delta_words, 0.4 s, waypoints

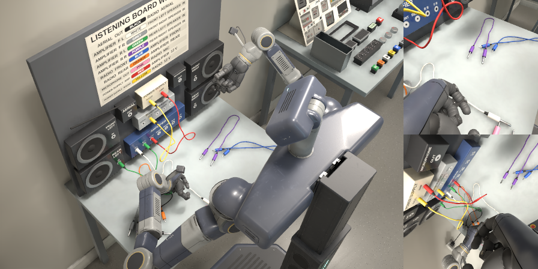R 57 1130 1100, -73 6 -68, -9 98 19, 12, tips 17 27 107, 17 66 108, 6 43 74, -10 40 66, -21 39 60. L -19 1463 873, 60 78 -18, 8 -28 -96, 13, tips 18 -27 107, 17 -66 108, 6 -43 74, -10 -40 66, -21 -39 60. Base. Camera 1571, 2 79 62, 100 -2 0

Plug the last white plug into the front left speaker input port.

R right 0 close 1t500501501i500500500m500500500r500500499l499500499 L right 30 down 12 away 23 tipaway 10 cw 19 close 1t500500500i500500500m500500500r500500500l500500500 B500500500
